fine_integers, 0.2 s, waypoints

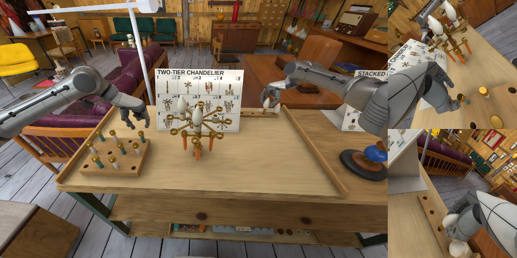R 848 -369 895, 0 0 -100, 85 53 0, 25, tips 15 29 134, 27 72 136, 7 69 135, -11 44 64. L 583 245 938, 0 0 -100, -26 97 0, 21, tips 14 -25 135, 16 -78 136, 7 -47 80, -11 -44 71. Base. Camera 140 3 1335, 74 3 -68, 4 -100 0
84773,-36946,89458,15204,27475,-15,2532,1506,2909,13380,2656,7172,13588,664,6949,13538,-1060,4403,6435,58255,24478,93779,4077,-31150,-35,2129,1429,-2474,13451,1598,-7757,13589,692,-4689,8000,-1068,-4353,7090,0,0,0

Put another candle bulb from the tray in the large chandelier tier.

84118,-36011,94750,13252,28480,-20,1066,1695,5050,12800,2432,5900,13245,647,6036,13210,-1060,4503,6135,58232,24492,93784,4078,-31152,-14,2127,1397,-2484,13451,1578,-7709,13586,672,-4697,7946,-1071,-4371,7054,1,7,-1
